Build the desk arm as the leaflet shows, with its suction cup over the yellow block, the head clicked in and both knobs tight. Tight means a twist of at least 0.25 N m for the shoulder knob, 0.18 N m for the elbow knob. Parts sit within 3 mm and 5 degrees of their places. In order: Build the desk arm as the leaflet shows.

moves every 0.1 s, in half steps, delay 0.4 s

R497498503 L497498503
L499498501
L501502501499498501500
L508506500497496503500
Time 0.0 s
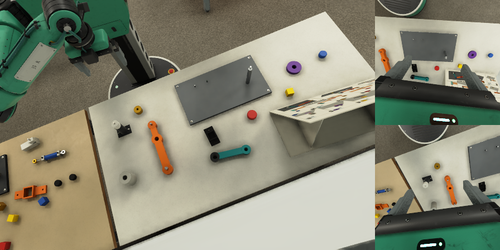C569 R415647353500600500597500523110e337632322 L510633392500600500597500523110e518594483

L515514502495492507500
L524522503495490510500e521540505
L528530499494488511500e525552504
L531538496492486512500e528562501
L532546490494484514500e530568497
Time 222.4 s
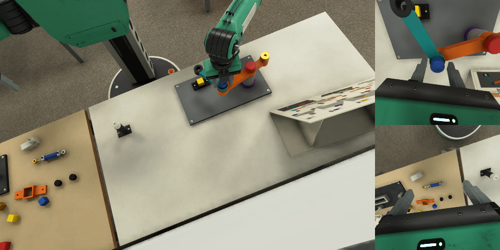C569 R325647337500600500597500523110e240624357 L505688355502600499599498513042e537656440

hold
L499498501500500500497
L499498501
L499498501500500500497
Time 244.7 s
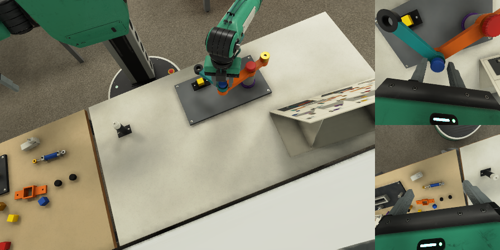C569 R325647337500600500597500523110e240624357 L505688355501600498598499482045e536662439

L499498501500500500460
L499498501500500500468
L499498501
hold
hold
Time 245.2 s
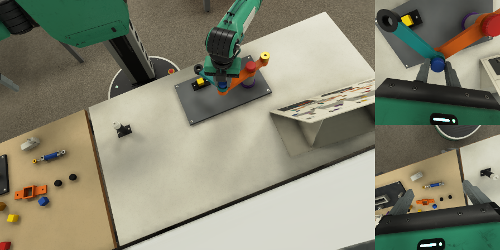C569 R325647337500600500597500523110e240624357 L505688355501600498598499482029e536662439

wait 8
L499498501500504500500
L499498501500514500500
L499498501500522500500
L499498501500524500500
L499498501500496500500
hold
hold
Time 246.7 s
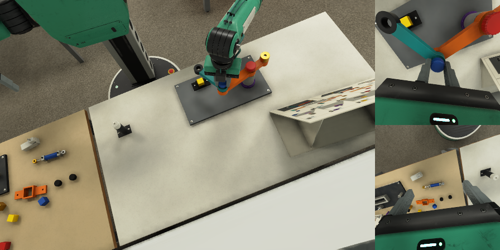C569 R325647337500600500597500523110e240624357 L505688355500600498597499475028e536662439

hold
hold
L499498501500498500516
hold
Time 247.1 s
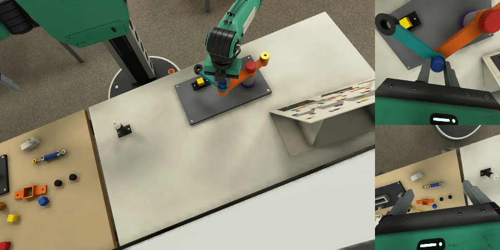C569 R325647337500600500597500523110e240624357 L505688355500600498597499476028e536663439

hold
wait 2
L500490503
L500480503500500500504e502488496
L499468501e504478496
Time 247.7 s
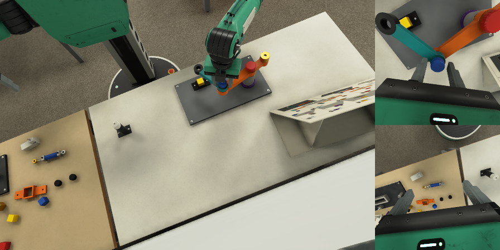C569 R325647337500600500597500523110e240624357 L505688355500600498597499477044e536663439

L499460501e505472493
L499456501e505472493
L500458503e502476490
L498466504e502480493
L500476503e502486496
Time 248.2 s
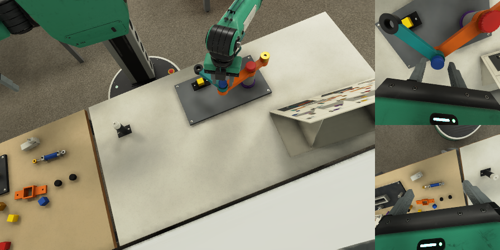C569 R325647337500600500597500523110e240624357 L505683355500600498597499477048e536658438

L499486501
L499494501
hold
hold
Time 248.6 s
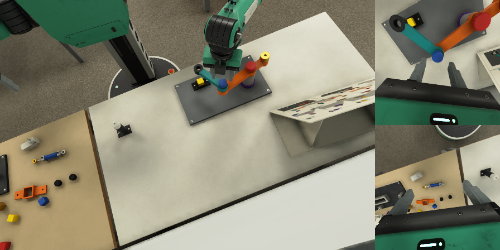C569 R325647337500600500597500523110e240624357 L505676355500600498597499477048e537654437

L497498500
L490500495499500501500
L475504485498502504500
L458510471498504504500e494502460
L439512456498506507500e490504444
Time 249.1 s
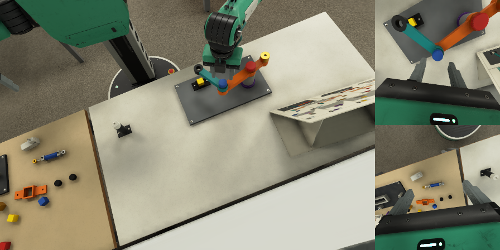C569 R325647337500600500597500523110e240624357 L505675355500600498597499477048e537654437

L420512448498508510500e485504430
L401516444498508510500e479504417
L387514440498510510500e472498407
L370512440498510510500e465494399
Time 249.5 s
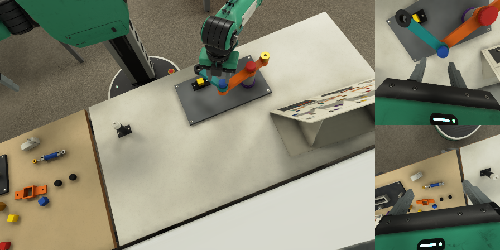C569 R325647337500600500597500523110e240624357 L499677350498600497597501475048e536654429

L360510443500510508500e455484390
L350510450500512506500e446478387
L346510458501512504500e436470388
L349510470501510501500e433458396
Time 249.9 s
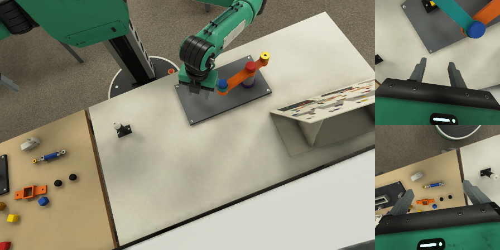C569 R325647337500600500597500523110e240624357 L481680340491600497595507469048e532655416

L352510480501510499500e427448401
L362514490500510494500e422450411
L374512495500508494500e420450421
L389518503499506493500e420448432
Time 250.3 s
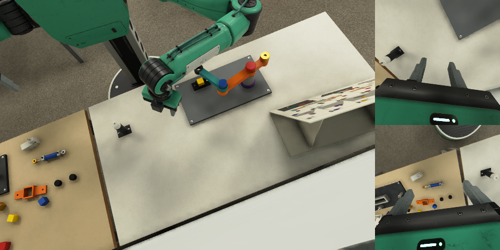C569 R325646337500600500597500523110e240624357 L447683328487599499591512461048e518647388

L406516507498504491500e426448445
L423518510498504491500e429456454
L440516508499502493500e438464464
L456514508499502493500e449470473
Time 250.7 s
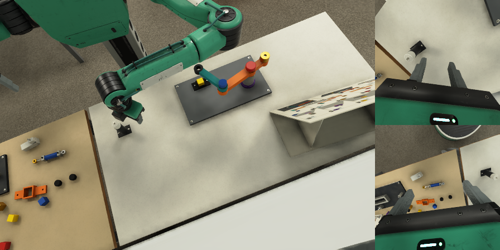C569 R325647337500600500597500523110e240624357 L419686325491600501589508456048e501636371

L471508507497500494500e467478484
L481504506e478486490
hold
L500500503
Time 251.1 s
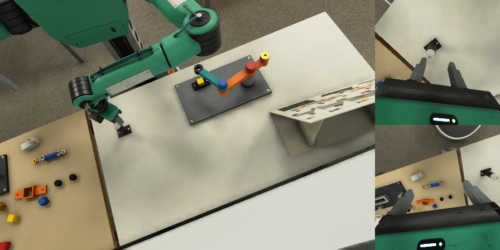C569 R325647337500600500597500523110e240624357 L403690326498600500589502454048e488628363

hold
hold
hold
hold
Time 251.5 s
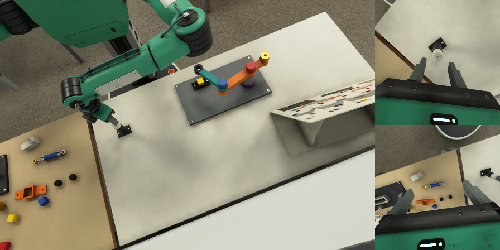C569 R325647337500600500597500523110e240624357 L400691327500600499589500454048e486626362

hold
L503500503
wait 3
L503506503
L503518503
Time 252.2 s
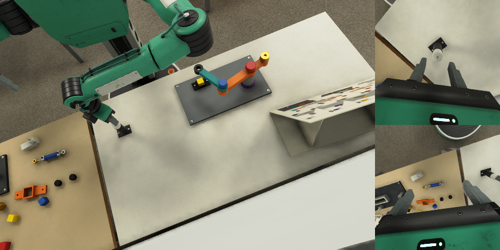C569 R325647337500600500597500523110e240624357 L400691327500600499589500454048e486626362

L503532503
L501540501
L500544503
L500544500
L500534500
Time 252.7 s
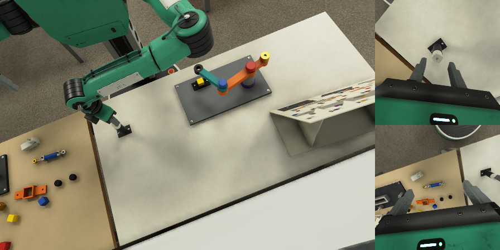C569 R325647337500600500597500523110e240624357 L400695327500600499589500454048e486628362

L501522501
L501510504
hold
hold
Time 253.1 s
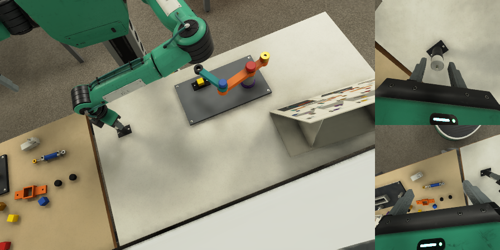C569 R325647337500600500597500523110e240624357 L400704327500600500589500454048e485633360

L501498501500502500460
L501498501500502500460
L501498501500500500460
L501498501500498500473
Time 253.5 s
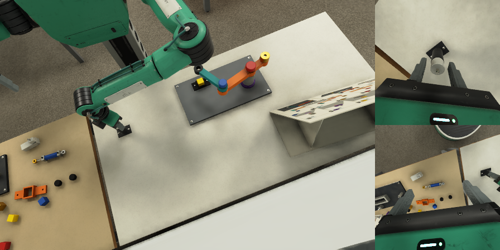C569 R325647337500600500597500523110e240624357 L400706327500600499589500454048e485634360

hold
L501498501500500500500
hold
hold
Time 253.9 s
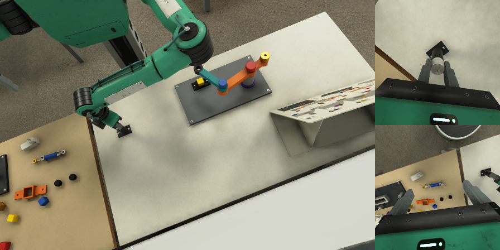C569 R325647337500600500597500523110e240624357 L400706327500600500589500454027e485634360

L501496504
L501492504e497488500
L503486503e497488500
L501480501
L503474503
L503468503
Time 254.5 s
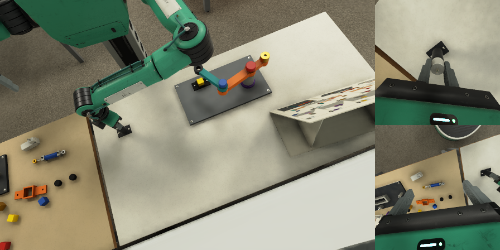C569 R325647337500600500597500523110e240624357 L400705327500600500589500454027e485633360

L503460503
L500454503
L500448503
L500446503
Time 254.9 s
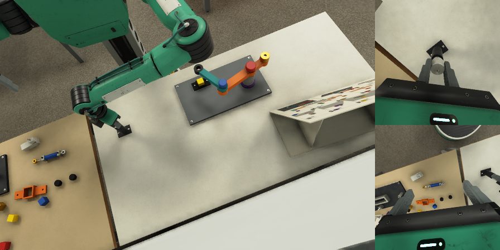C569 R325647337500600500597500523110e240624357 L400700327500600500589500454027e486631361

L501438504e498466507
L504432504
L508428506
L515430508
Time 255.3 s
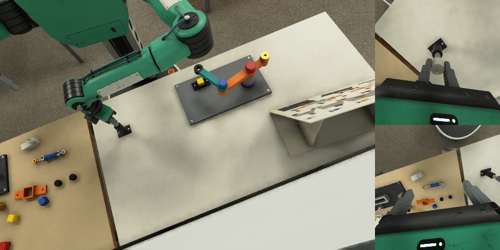C569 R325647337500600500597500523110e240624357 L400690327500600500589500454027e486626362

L528436516
L540446523
L549460531e542480535
L556474535
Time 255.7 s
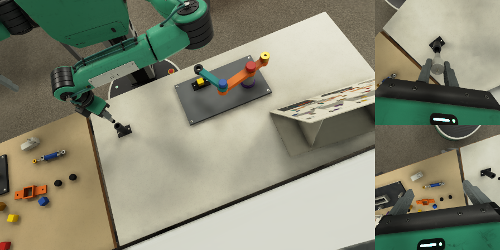C569 R325647337500600500597500523110e240624357 L401676328500600500588500453027e487618364

L562486539
L565496536
L566498537
L567498539
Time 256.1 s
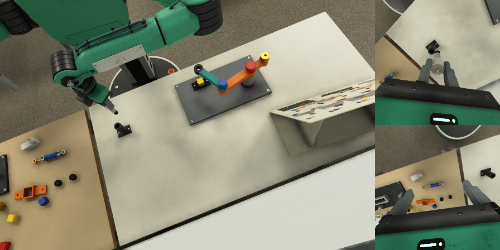C569 R325647337500600500597500523110e240624357 L411667333500600499589500454027e496614372

L566498540e554508554
L563498540e550506555
L562496539e548508556
L563496537e547514558
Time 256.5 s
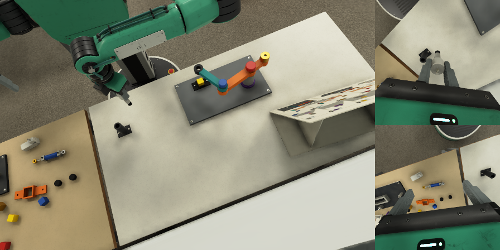C569 R325647337500600500597500523110e240624357 L424667341500600499589500454027e508616382

L565498539e544514560
L565498539e542514564
L565498539
L563498540
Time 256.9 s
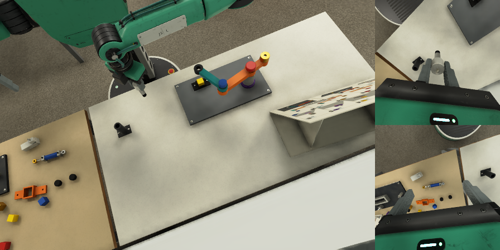C569 R325647337500600500597500523110e240624357 L438667348500600499589500454027e519618394

L563498540
L565498539
L565498539
L565498539
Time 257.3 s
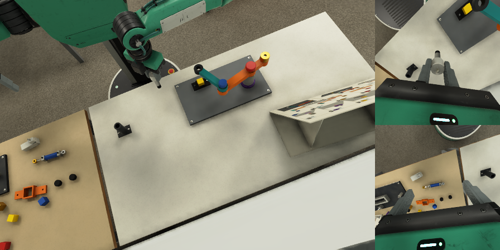C569 R325647337500600500597500523110e240624357 L449667355500600500589500453027e525621405

L562500539
L560500537e518516573
L555498534
L549496534
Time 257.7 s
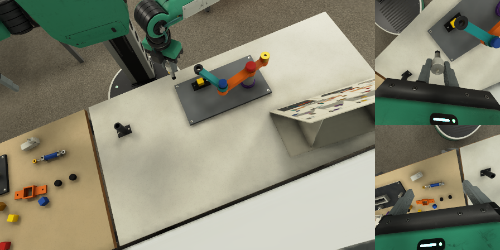C569 R325647337500600500597500523110e240624357 L465667364500600499589500453027e534627425

L542498529
L536500524
L529506520
L522512515
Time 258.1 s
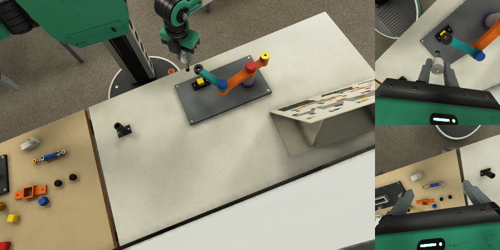C569 R325647337500600500597500523110e240624357 L475667370500600500589500454027e536630436

L512516511
L504516504
L500510500
L500506500
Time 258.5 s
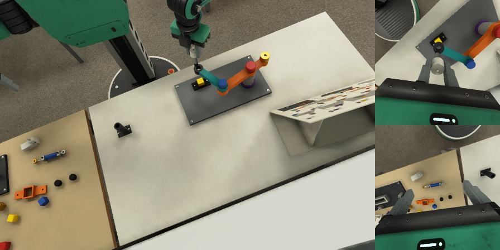C569 R325647337500600500597500523110e240624357 L483668375500600500589500454027e538634448

hold
hold
hold
hold
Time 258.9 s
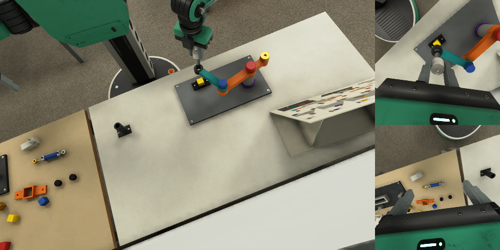C569 R325647337500600500597500523110e240624357 L484671375500600500589500453027e538635449

hold
L496498501
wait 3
L499500501
L499502501
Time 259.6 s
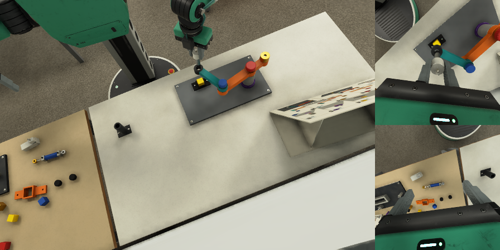C569 R325647337500600500597500523110e240624357 L484671376500600500589500454027e538636449

L497504500
L496506501
L497506503
hold
L500500503
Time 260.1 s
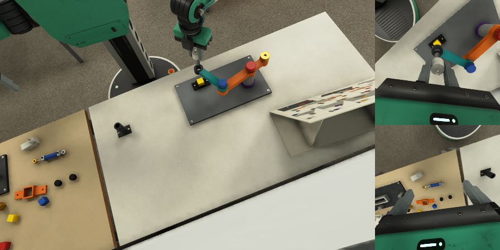C569 R325647337500600500597500523110e240624357 L483672375500600500589500454027e538636448

hold
hold
hold
L499500501
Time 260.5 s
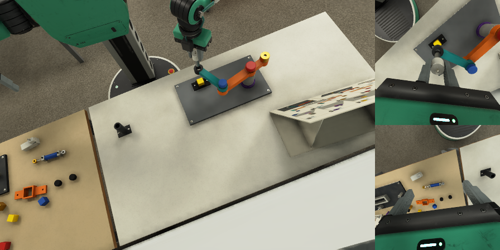C569 R325647337500600500597500523110e240624357 L483673375500600500589500454027e538636448

L500502503
L500502503
L500502503
L499502501
L499504501
L499504501
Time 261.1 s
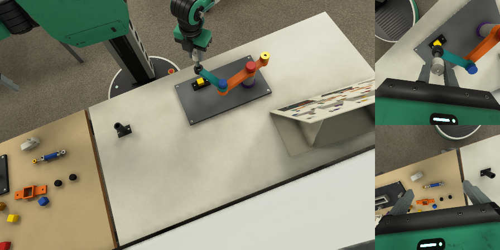C569 R325647337500600500597500523110e240624357 L483674375500600500589500454027e538636449

L499504501
L499506501
L499508501
L499508501
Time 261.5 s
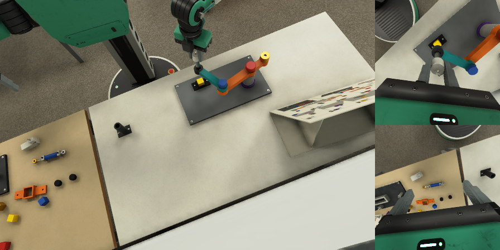C569 R325647337500600500597500523110e240624357 L483674375500600500589500454027e538636449

L499506501
L500504503
L500504503
L499506501
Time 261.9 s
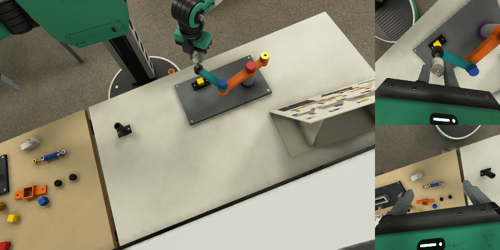C569 R325647337500600500597500523110e240624357 L483676375500600500589500454027e538637449

L499506501
L500506503
L500506503
L500508503
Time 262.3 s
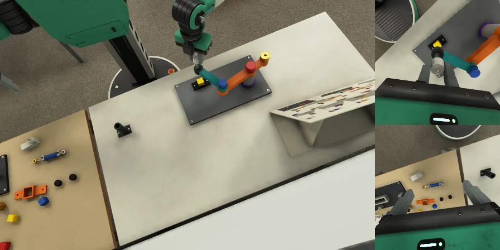C569 R325647337500600500597500523110e240624357 L483678375500600500589500453027e538637449

L500508503
L499510501
L499510501
L500508503
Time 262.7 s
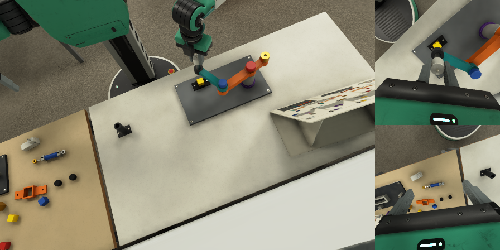C569 R325647337500600500597500523110e240624357 L483679375500600500589500453027e538638450

L500508503
L500510503
L499512501
L499510501
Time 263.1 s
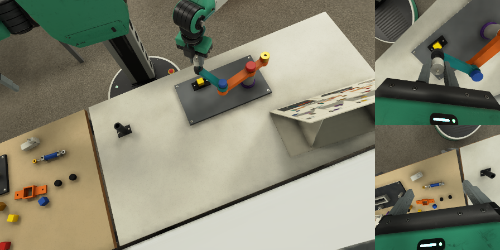C569 R325647337500600500597500523110e240624357 L483682375500600500589500453027e538638450

L500508500
L500508500
L499506501
L499506501
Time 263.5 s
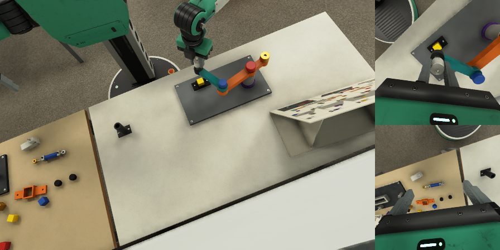C569 R325647337500600500597500523110e240624357 L483684375500600500589500454027e538639450

L499504501
L500504503
L500504503
L500504503
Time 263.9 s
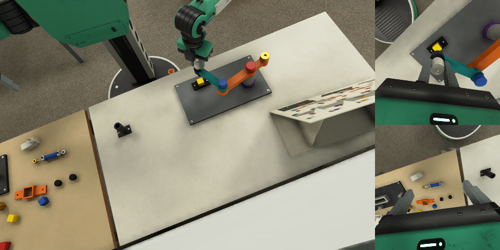C569 R325647337500600500597500523110e240624357 L483686375500600500589500454027e538639450

L499502501
L499502501
L499504501
L499504501
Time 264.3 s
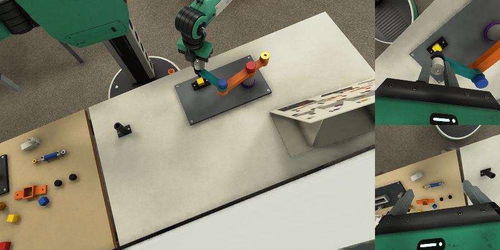C569 R325647337500600500597500523110e240624357 L483688375500600500589500454027e538640451

L499502501
L499502501
hold
L499502501
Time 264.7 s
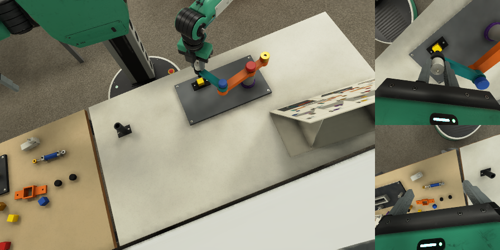C569 R325647337500600500597500523110e240624357 L483689375500600500589500454027e538640450

L499502501
hold
hold
hold
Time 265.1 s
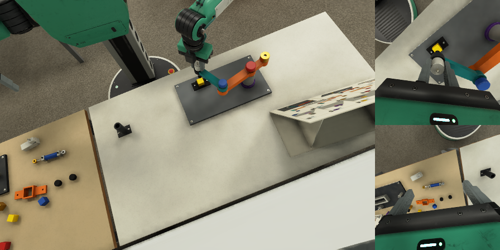C569 R325647337500600500597500523110e240624357 L483689375500600500589500454027e538640451

L499500501
hold
L499498501
L499496501
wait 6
L497496503
L497498503500500500521
hold
hold
hold
hold
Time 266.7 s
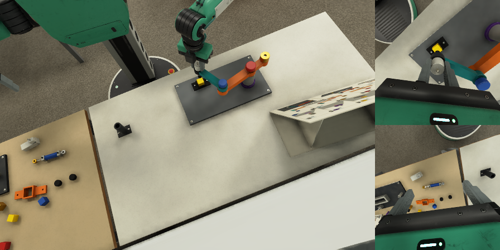C569 R325647337500600500597500523110e240624357 L483689375500600500589500454041e538640451

hold
L499488501
L499476501500500500503
L500454500
L500438500499500499507
L499428501e498476489
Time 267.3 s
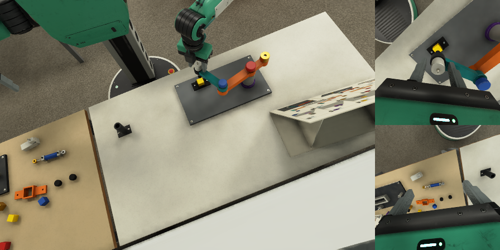C569 R325647337500600500597500523110e240624357 L483688376500600500589500454048e538640450

L500426503500500500507
L500424503
L500428503500500500508
L500426503
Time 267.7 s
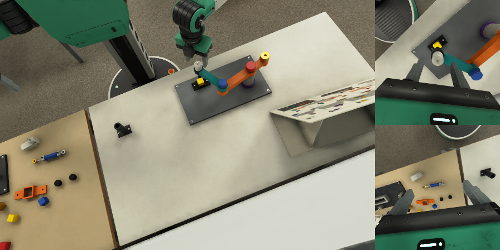C569 R325647337500600500597500523110e240624357 L483677375500600499589499453058e538637449

L501432504501500499507
L500448503
L499468501
L500484500
